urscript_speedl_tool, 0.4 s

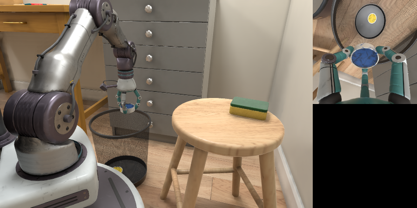R -116 360 802, 0 100 -1, 15 1 99, 51, tips 0 -33 123, 28 16 122, -28 16 123. Camera 719, 0 39 92, 100 0 0

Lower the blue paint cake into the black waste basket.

speedl(in_tool([0.014, 0.012, 0.230, 0.00, 0.00, 0.56]), a=5)
rq_move(178)
set_thumb([0.000, 0.000, 0.000])
set_index([0.000, 0.000, 0.000])
set_middle([0.000, 0.000, 0.000])
